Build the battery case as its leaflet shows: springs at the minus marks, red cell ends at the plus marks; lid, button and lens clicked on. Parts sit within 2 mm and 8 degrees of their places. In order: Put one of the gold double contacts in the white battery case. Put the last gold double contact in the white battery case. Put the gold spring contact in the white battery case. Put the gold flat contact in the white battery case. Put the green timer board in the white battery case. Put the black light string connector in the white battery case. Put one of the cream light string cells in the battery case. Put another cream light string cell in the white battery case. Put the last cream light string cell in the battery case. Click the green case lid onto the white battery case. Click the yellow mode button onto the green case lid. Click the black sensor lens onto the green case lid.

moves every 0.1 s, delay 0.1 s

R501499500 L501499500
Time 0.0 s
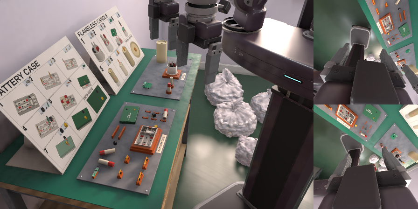C536 R510583454500600500446500584094e551469456 L528578394500600500446500584094e580476385

B500500497
R501499499 B500500488
B500500476
B500500464
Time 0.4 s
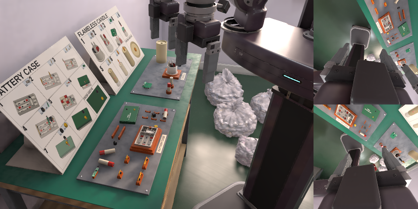C536 R510583456500600500448500585094e551469457 L527578396500600500448500585094e580476386

B499500453
B499500442
B499500434
R502499500 L502499499 B499500427
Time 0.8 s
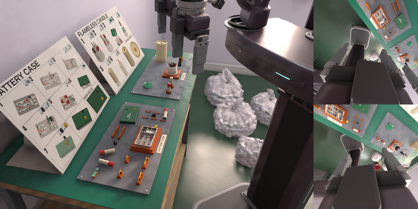C536 R516583470500600500461500592094e556469464 L524578408500600500461500592094e575476390

B499500423
B499500419
B499500419
B499500420
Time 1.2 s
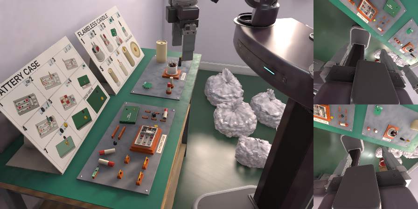C536 R528583490500600500482500598094e566469475 L523578428500600500482500598094e568476398

B499500423
B499500428
B499500435
B500500444
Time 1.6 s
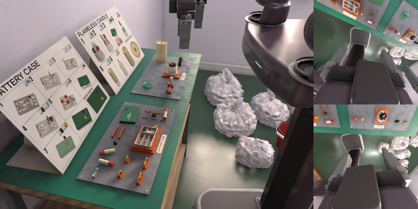C536 R545583507500600500504500600094e579469484 L526578447500600500504500600094e564476409

B500500453
B500500464
B499500476
B500500489
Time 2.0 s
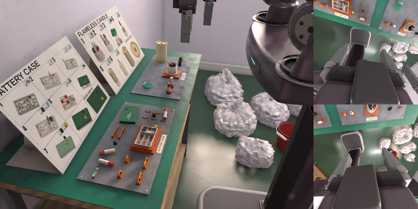C536 R555583514500600500517500599094e587469488 L529578458500600500517500599094e562476415

hold
hold
hold
hold
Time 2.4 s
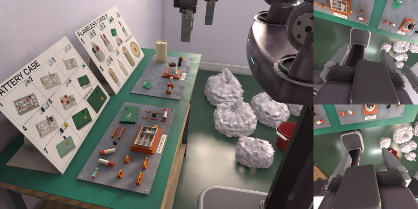C536 R556583515500600500518500598094e588469488 L529578459500600500518500598094e562476416

hold
hold
R501502499e500503500 L501502499e500503500
R501508499e500509500 L501509499e500509500
R500516499e500517500 L500517499e500517500
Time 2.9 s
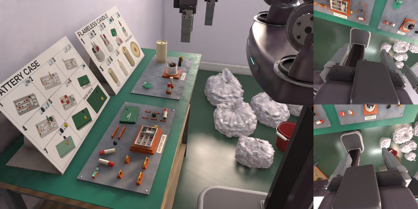C536 R556584515500600500518500598094e588470489 L529579459500600500518500598094e562476416

R500523499e499522501 L500523498e499522501
R500526498e497524503 L500526498e499524501
R501525498e498523502 L501524499e499523501
R501523498e499523501 L501523499e500523501
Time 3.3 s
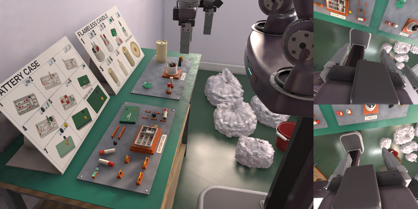C536 R556594515500600500518500598094e587478489 L529589458500600500518500598094e561485417

R501520499e501522499 L501520499e500521500
R501520499e500521500 L501520499e500521500
R501519499e500520500 L501519499e500520499
R501520499e500521500 L501520499e500521500
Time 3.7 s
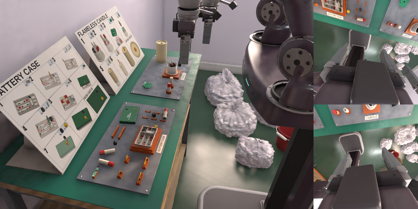C536 R556603515500600500518500598094e587487489 L529598459500600500518500598094e561494417

R501518499e502520499 L500518499e501520499
R501514499e505519496 L500514499e502519497
Le502511497
L501501498
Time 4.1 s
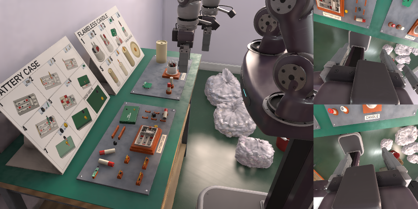C536 R557610515500600500518500598094e589497488 L529605459500600500518500598094e562503416

hold
hold
R500500499
L500500498500500500460
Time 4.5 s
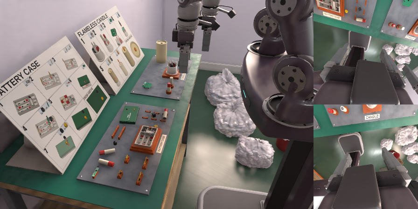C536 R557610515500600500518500598094e588496488 L529605458500600500518500598094e562503416

L498503492500499500460
L494506483500497500460
L487512472500490500462
L481517462500482500500
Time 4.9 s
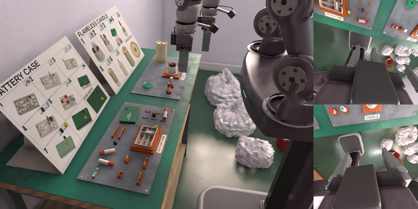C536 R556610515500600500518500598094e588496488 L527607454500600500515500599020e561503415

L477520453500474500500
L475522447500467501500
L475523445500464501500
L475523445499463501500
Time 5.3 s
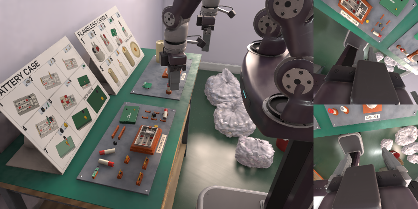C536 R556610515500600500518500598094e588496488 L517616435501600500475500597016e554504409

L474522446499463501500
L474522446499463501500
L475522446499463501500
L476522446499464501500
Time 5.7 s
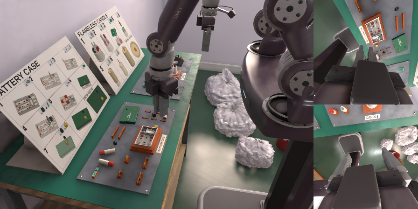C536 R556610515500600500518500598094e588496488 L507626413501600501429500571016e543508401

L479521451499468501500
L481521457499472501500
L487524469499479501500
L493526480499486501500
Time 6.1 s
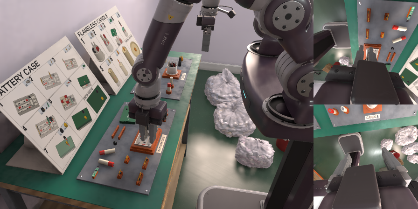C536 R556610514500600500518500598094e588496488 L498635394501600501406501534016e532515390

L497524490499493501500
L498520496499497501500
L499515499
L500509500
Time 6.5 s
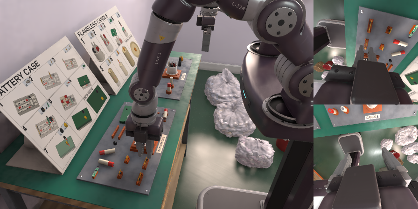C536 R556610514500600500518500598094e588496488 L497645390500600500403500525016e526523387

L500504500
hold
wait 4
L501498500
hold
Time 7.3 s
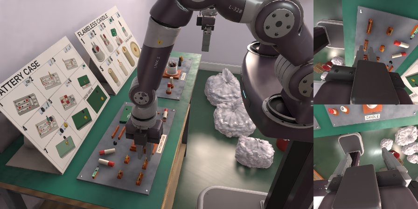C536 R556610514500600500518500598094e588496488 L496646390500600500403500525016e524525388

hold
hold
L501505499
L501511499
L501511500
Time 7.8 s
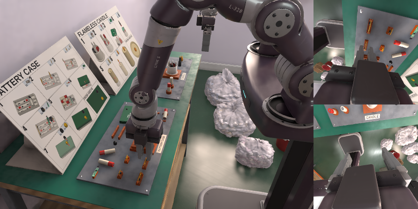C536 R556610515500600500518500598094e588496488 L496648390500600500403500525016e523527388

L501508500
hold
L501500500500500500484
L501499500
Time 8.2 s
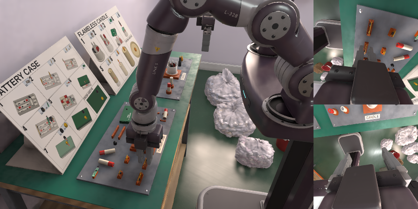C536 R556610514500600500518500598094e588496488 L496651390500600500403500525016e522528388

hold
hold
L501499500
L501494499
L501487500500502500500
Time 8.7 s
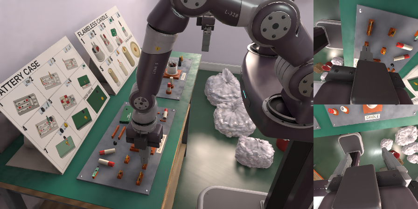C536 R556610515500600500518500598094e588497488 L496650390500600500403500525000e523528388

L500481507500511500500
L500480515500523500500
L500485522500535500500
L500492527500542500500
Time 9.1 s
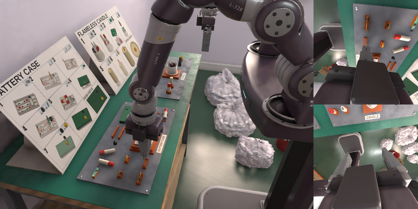C536 R556610514500600500518500598094e588496488 L496644393500600500408500540000e526523390

L499497528501544500500
L499499528501545500500
L500500527500544500500
L501499527500544500500
